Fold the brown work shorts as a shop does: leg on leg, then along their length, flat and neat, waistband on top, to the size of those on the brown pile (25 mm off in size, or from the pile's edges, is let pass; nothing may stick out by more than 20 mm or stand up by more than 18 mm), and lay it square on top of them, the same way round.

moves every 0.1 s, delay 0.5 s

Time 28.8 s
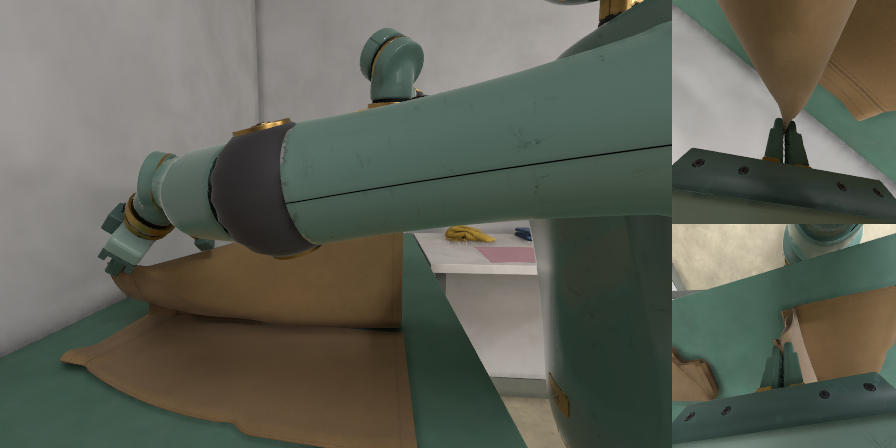C507 R522512403502599513486514402003e541462465 L412535402435562544489550414004e490500318

hold
hold
hold
hold
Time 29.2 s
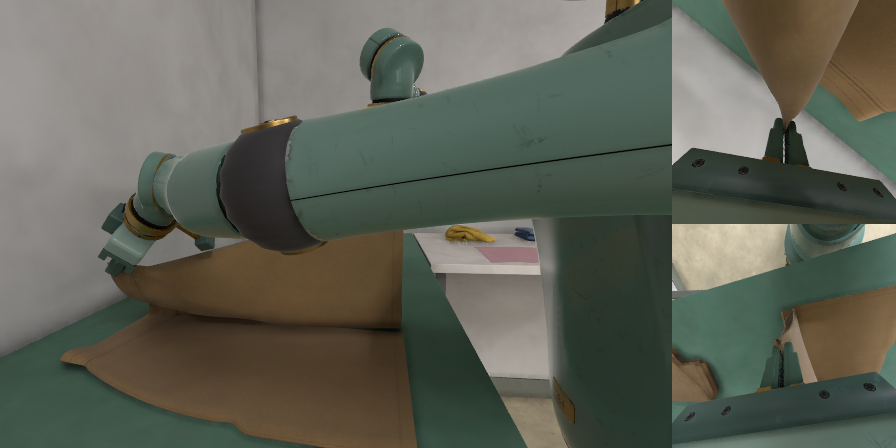C507 R522512403502599513486514402003e544462464 L412535402435562544489550414004e492500319

hold
hold
hold
hold
hold
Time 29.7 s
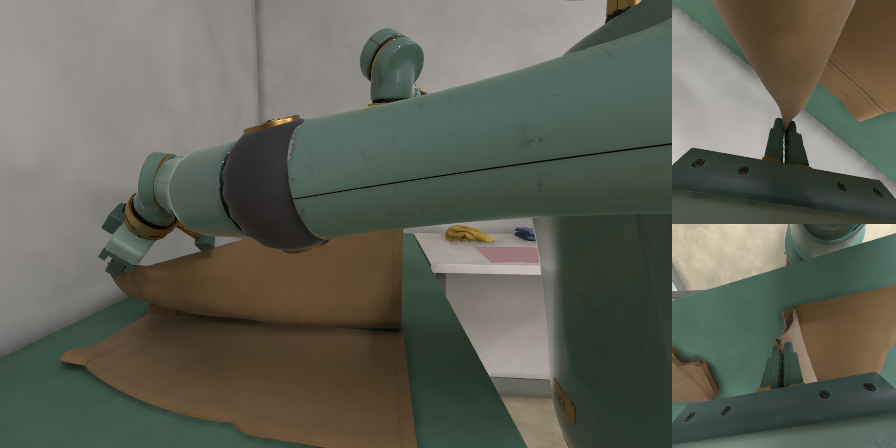C507 R522512403502599514486514402003e544462464 L412535402435562544489550414004e492500320

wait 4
R500498495
R500497490 L500500499
R499497487501500500500 L500500498
R499497486 L500501498
R499497486501500500500 L500501498
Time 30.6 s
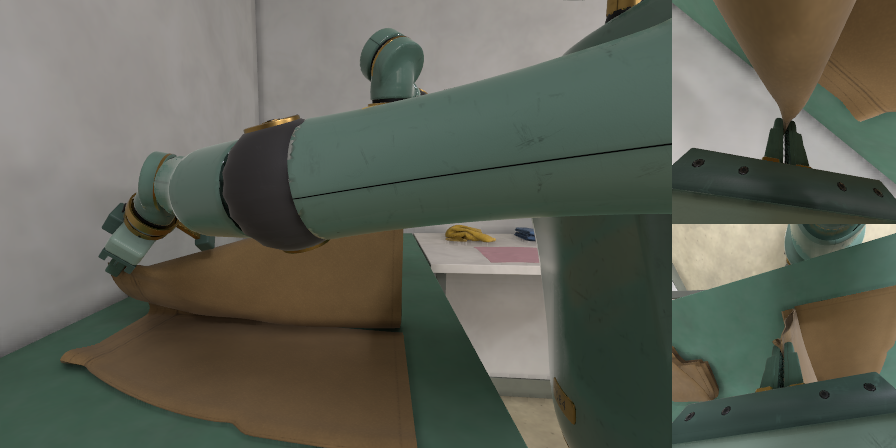C507 R522512403502599513486514402003e544462464 L412535402435562544489550414004e492500320

R499497485 L500501498501500500500
R498497483501500500500 L500501497
R498498482 L500501497501500501500
R498499481501500500500 L500502497
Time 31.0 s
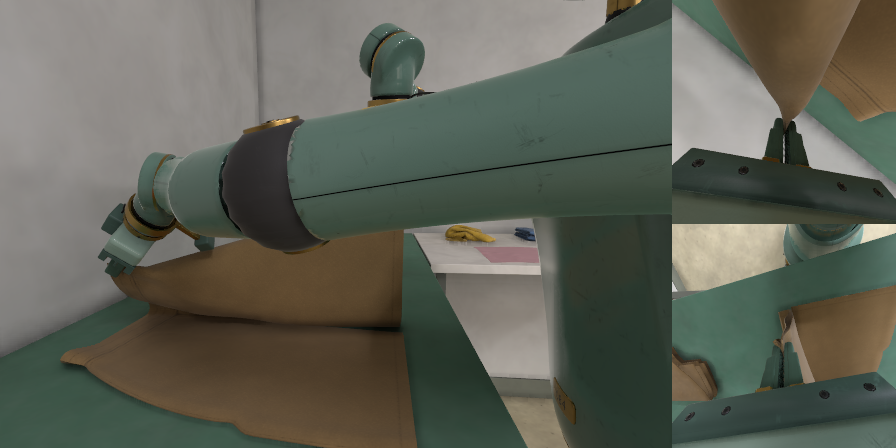C507 R521511399502599514486515402003e539461460 L412535401435562544489550414004e492500319

R499500481501500500500 L500502497
R499500480501500500500 L500502497501500500500
R499501480 L499502496
R498503479501500500500 L499503496501501499500
